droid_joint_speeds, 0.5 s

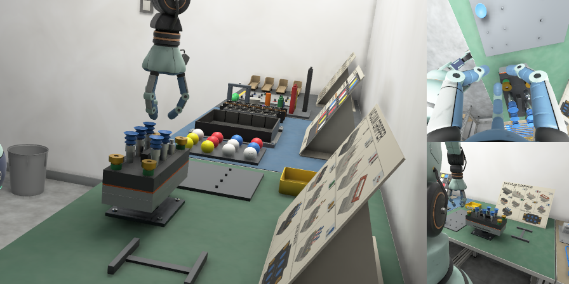R joints -20 14 117 -4 42 75, 381 138 169, -1 -1 -100, 61 -80 0, 35, tips 0 -26 147, 22 13 147, -22 13 146. Torso joints 275. Base. Camera 529 -1017 401, -2 97 -24, 99 4 10

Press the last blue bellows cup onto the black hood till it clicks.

[-0.38, 0.43, -0.24, -0.10, -0.18, -0.35, 0.75, 0.000, 0.000, 0.000, 0.000, 0.000, 0.000, 0.000, 0.000, 0.000, 0.000, 0.000, 0.000, 0.000]
